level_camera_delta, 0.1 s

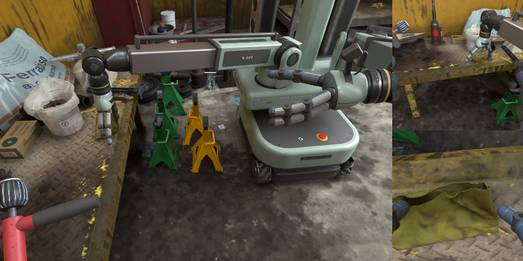R -327 547 633, -6 100 0, 5 0 -100, 116, tips 0 -62 145, 12 89 139, -12 52 147. L 147 265 388, -96 18 20, 20 0 98, 126, tips 0 75 145, 12 -74 147, -12 -74 147. Camera 1024, -3 68 73, 100 4 0

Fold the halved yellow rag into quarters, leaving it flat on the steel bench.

R501484515500500500501t500500500i500500500m500501500 L500500500
